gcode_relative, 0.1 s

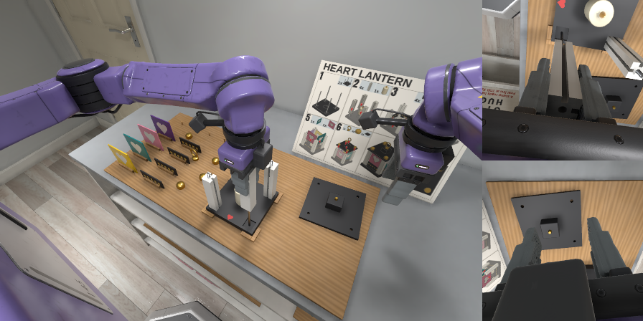R 567 -346 191, 0 0 -100, -98 -19 0, 55. L 417 -97 202, 1 0 -100, 100 1 1, 30. Base. Camera 173 -265 580, 55 41 -73, 55 -83 -5

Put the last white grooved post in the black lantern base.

T2 G91 G1 X0.2 Y-0.4 Z-16.8 A0.0 B0.0 C0.0 S19.8
